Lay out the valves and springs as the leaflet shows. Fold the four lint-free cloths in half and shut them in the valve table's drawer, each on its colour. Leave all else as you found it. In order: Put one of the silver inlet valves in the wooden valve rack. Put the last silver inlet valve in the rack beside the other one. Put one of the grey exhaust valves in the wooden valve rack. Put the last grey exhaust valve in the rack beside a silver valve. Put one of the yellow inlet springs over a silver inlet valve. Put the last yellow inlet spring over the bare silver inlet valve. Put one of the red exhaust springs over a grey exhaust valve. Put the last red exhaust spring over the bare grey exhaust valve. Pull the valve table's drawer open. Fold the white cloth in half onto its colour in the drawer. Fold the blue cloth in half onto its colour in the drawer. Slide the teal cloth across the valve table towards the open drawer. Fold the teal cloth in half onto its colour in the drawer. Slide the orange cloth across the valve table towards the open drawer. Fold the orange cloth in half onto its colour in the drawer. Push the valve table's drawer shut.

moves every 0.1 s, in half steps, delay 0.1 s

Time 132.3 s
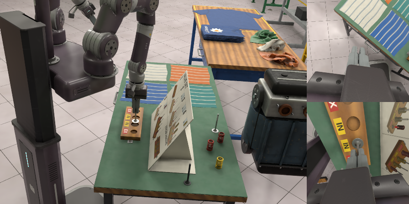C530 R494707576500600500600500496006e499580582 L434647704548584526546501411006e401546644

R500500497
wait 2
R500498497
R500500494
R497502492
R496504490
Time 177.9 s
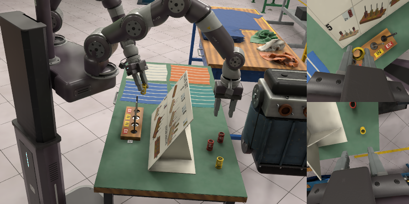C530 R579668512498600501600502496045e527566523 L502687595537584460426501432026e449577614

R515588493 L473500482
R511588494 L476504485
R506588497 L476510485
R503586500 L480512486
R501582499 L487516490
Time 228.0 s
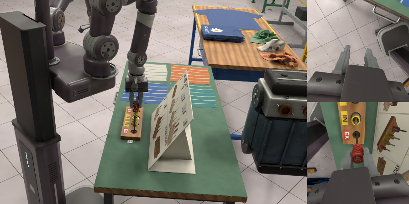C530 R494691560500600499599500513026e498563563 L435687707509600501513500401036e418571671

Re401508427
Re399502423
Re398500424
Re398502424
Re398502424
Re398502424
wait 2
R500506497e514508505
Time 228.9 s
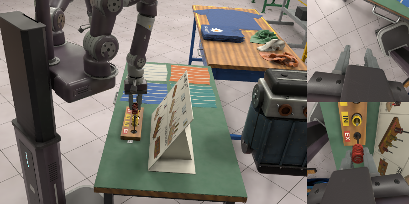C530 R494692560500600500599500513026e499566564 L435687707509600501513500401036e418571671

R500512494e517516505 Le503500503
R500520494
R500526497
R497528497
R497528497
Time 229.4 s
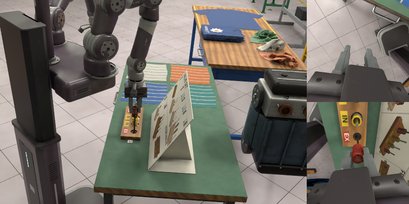C530 R494697560500600499599500513026e502571566 L435687707509600501513500401036e418571671

R498528496
R498528496
R499530499
R499530499
R500528500
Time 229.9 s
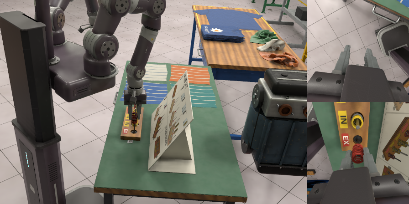C530 R493705559500600499599500513026e506580568 L435687707509600501513500401036e418571671

R499528501
R499526499
R498522496
R500516497
R499510499
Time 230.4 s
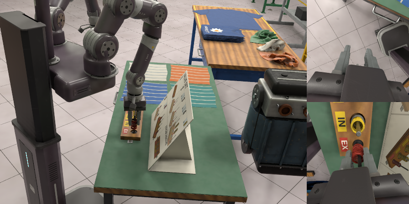C530 R493713560500600499599500513026e508589570 L435687707509600501513500401036e418571671

R499504499
hold
hold
hold
R500500497
R501502499
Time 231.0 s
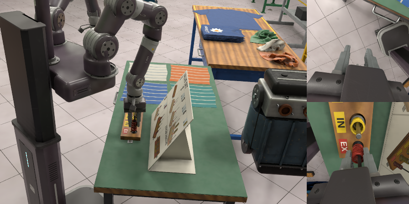C530 R493715560500600500599500513026e508590570 L435687707509600501513500401036e418571671

R501506499
R500506497
R500506497
R500506497
R499506499
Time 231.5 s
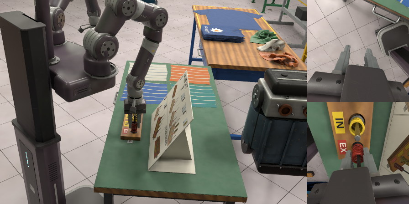C530 R494716560500600499599500513026e509592570 L435687707509600501513500401036e418571671

hold
R500502497
R500502497
R501502499
R500502500
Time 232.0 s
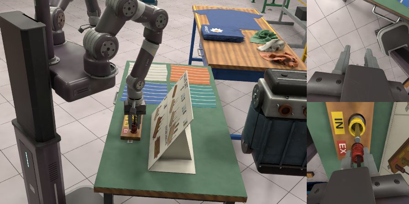C530 R494718560500600499599500513026e509593570 L435687707509600501513500401036e418571671

R499502499
R500502497
R501502499
R500502500
R499504499
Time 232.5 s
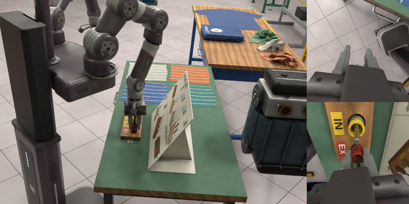C530 R494719560500600500599500513026e509594571 L435687707509600501513500401036e418571671

R500504497
R500502497
R500498497
hold
hold
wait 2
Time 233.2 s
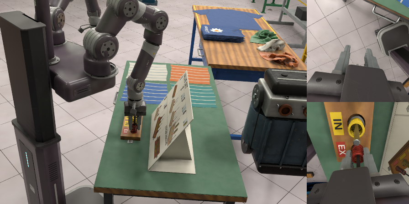C530 R494719560500600499599500513026e509595571 L435687707509600501513500401036e418571671

hold
R499500499500500500526
hold
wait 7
Re487492488
Re474490478
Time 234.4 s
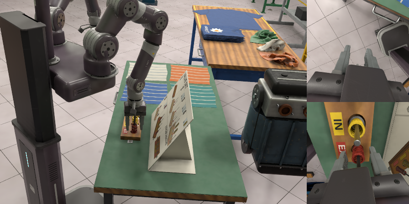C530 R494719560500600499599500513052e509595571 L435687707509600501513500401036e418571671

R500498497e467488474 Le499500501
R500490497e468482475 L500500494499496499500
R497476497e481472485 L501508490497490497500
R499458499 L504518484494484497500
R500440500 L508526477491478495500
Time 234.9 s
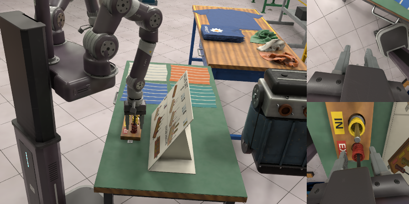C530 R494716560500600500599500513052e502588566 L435689706510599499519498402036e418572673

R497428500 L508530474489474492500
R496424499 L505528474489472492500
R496428502 L505526474491472492500
R497434511 L507528473491472492500
R495448528500498503500 L508530474489472492500
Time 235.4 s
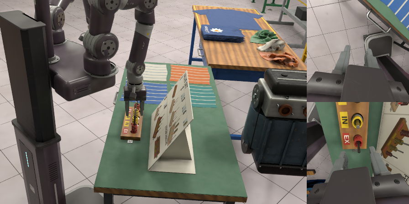C530 R493696561501600500599499513052e494568562 L437697699518598493542486410036e418578675

R491468553500496503500e455470518 L507532476489472492500
R487484568500494500500e452488526 L505532477489472492500e496518504
R483488572500494500500e464494535 L507528476489472492500
R480488570500494503500e477492544 L507528476489472492500
R480488570501494501500e478492546 L505532474489472492500e494518506
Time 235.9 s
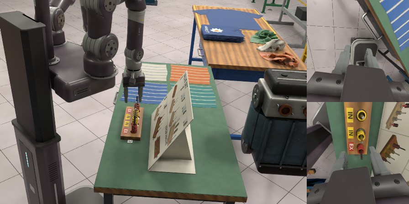C530 R490690575500600500599500517052e486563569 L439705694526596489561474425036e417585677

R479486571501494501500e485494522 L507530476489472492500e493532504
R472486570501494501500e482498505 L507528476489472492500e493534504
R467486566 L507526473489472492500
R462482563501496499500 L508526474491472492500
R459484557501494501500 L511528474491472492500
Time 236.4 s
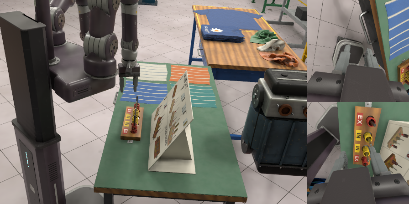C530 R483687593500600499598501522052e478562579 L441714688536592486576462447036e415593679

R457486556501496501500 L509528473489472492500
R455488556501496501500 L507530473489472492500
R450484558501496501500 L508530474490472493500
R450482558501496501500 L518536478491472492500
R455484556501496501500 L532548487494474489500
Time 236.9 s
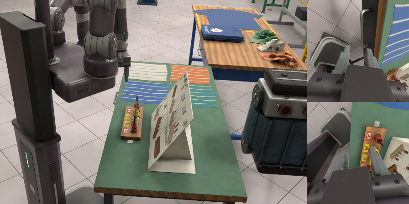C530 R471683609500600499597500526052e468561584 L443723681546588488584453474036e414603679

R457484553501496501500 L542556493497476489500
R460484550501496501500 L544560495498480490500
R467488540 L540552496500484492500
R472490529501498501500 L530540498501488493500
R482492516501498501500 L518524498501492496500
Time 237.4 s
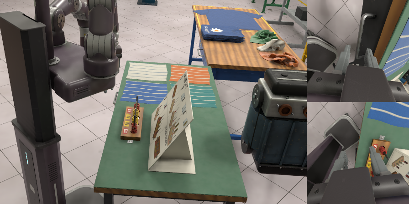C530 R461679624500600500596500529052e461561588 L454738679555583495583444494036e419621677

L508508497
R499498499
hold
hold
hold
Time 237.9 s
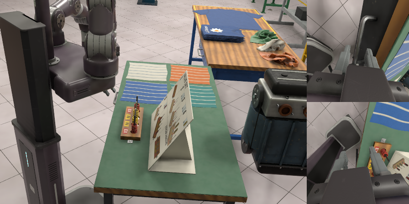C530 R458678626499600500595500530052e459562589 L456741680557582497582443496036e420625676

hold
L501498496
R501500496
hold
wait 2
L506504497
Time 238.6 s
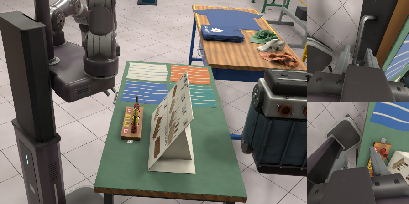C530 R458679626499600500595501530052e460562589 L456741679557582497582443496036e421625675

L510510496
R500498497 L514516497
L516520498
L517522497501498499500
L518520498
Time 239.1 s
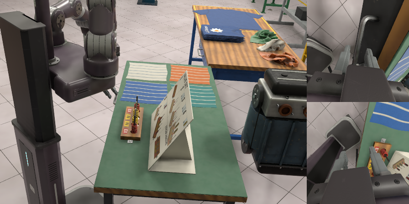C530 R458678626499600500595500530052e460562589 L460746679557582497582443496036e423629674

L517518497
L513518495
L510514496
L508508497
L504504498
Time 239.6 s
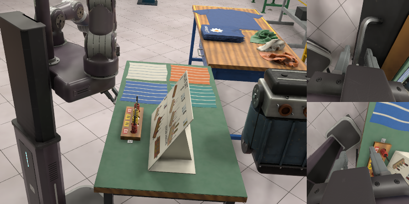C530 R458678626500600500595500530052e459562589 L464751679558582498582442496036e426635672

hold
hold
hold
L500496497501500501464
hold
L500498497500500500500
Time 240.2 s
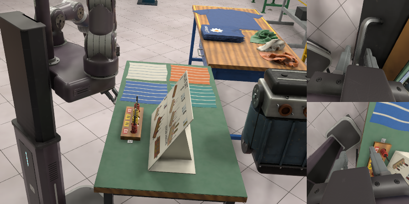C530 R458678626499600500595500530052e459562589 L464751679557582498582443496018e426635671

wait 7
L500498497
L497498497
L493498499
L489498497
L484498499
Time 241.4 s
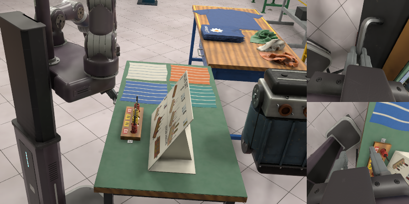C530 R459679626499600500595501530052e460562589 L464751679557582498582443497012e426636671

L482498499
L479498499
L480498498
L483498498
L486498497
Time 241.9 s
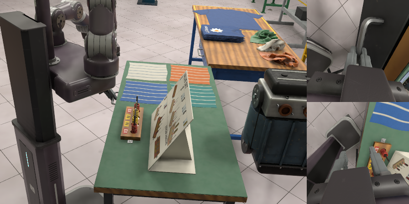C530 R458678626499600500595500530052e459562589 L460751679558582498582442497012e423635672

L487498499
L484498499
L487498499
hold
hold
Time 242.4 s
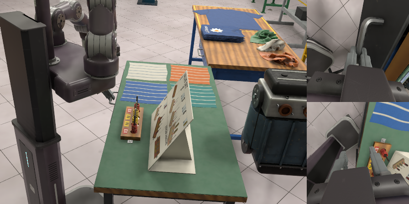C530 R458678626499600500595501530052e459562589 L457751679558582498582442497012e421635673

hold
L496498499
L487498499
L476498499
L465498499
L458498501
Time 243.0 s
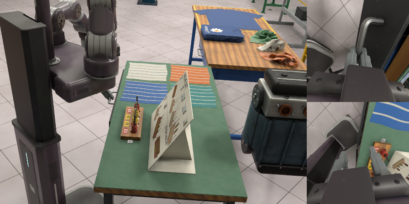C530 R459679626499600500595501530052e459562589 L455751679558582498582442497012e419635674

L452498501
L446498501
L443496501
L442496503
L443496501
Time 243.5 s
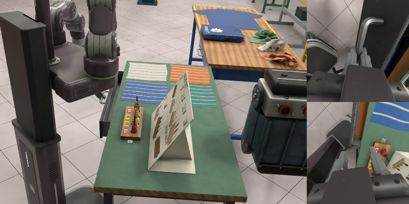C530 R458679626499600500595501530052e459562589 L442751680558582498582442497012e407635676

L443496501
L443496501
L445496503
L445496503
L442496503
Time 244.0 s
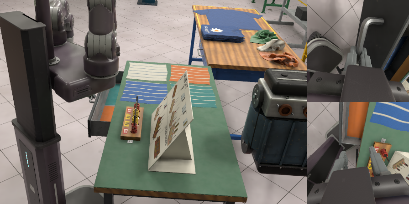C530 R458678626499600500595501530052e460562589 L426751680558582497582442497012e390635677

L442496503
L445496503
L449496504
L452496504
L458496504
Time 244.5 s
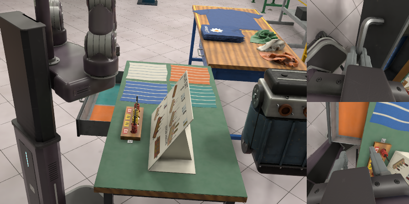C530 R458678626499600500595501530052e460562589 L411751681558582497582442497012e378635676

L465496502
L475496503
L482496502
L490496502
hold
